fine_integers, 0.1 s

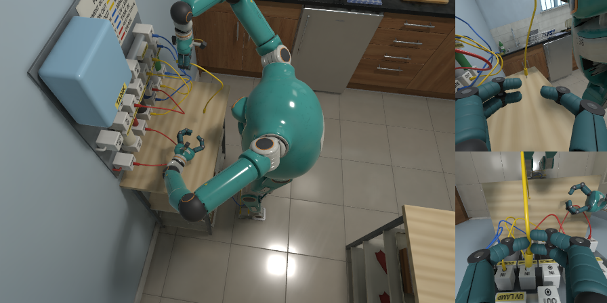R 388 -88 1257, 4 0 -100, 1 100 0, 0, tips 0 -11 130, 12 6 132, -12 6 131. L 347 75 1001, -21 -97 -13, -91 24 -33, 26, tips 0 22 129, 12 -21 130, -12 -21 130. Base. Camera 94 749 2109, 7 -48 -88, -99 -15 0
38764,-8764,125661,82,31054,28,0,0,-1093,12989,1151,610,13162,-1152,567,13100,34721,7530,100067,9103,-16315,12334,2614,0,2208,12937,1152,-2131,13035,-1152,-2102,13047,0,0,0

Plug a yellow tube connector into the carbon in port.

38756,-8754,125671,81,31058,26,0,0,-442,12636,1151,-1,12796,-1152,54,12782,34722,7528,100067,9101,-16315,12336,2625,0,2201,12939,1151,-2121,13044,-1152,-2079,13039,-3,0,0
